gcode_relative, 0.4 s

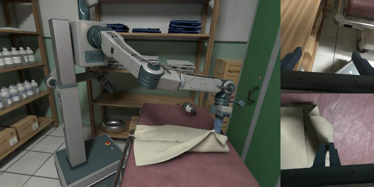R 354 -833 804, -26 -14 -95, -59 -76 28, 8. L 313 144 753, 57 -45 -69, -62 -78 0, 110. Camera -333 -1102 1199, 58 74 -33, 79 -61 2

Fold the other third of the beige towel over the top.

T1 G91 G1 X52.5 Y58.0 Z-14.7 A-4.3 B11.8 C3.0 S7.2
T2 G91 G1 X0.0 Y0.2 Z0.0
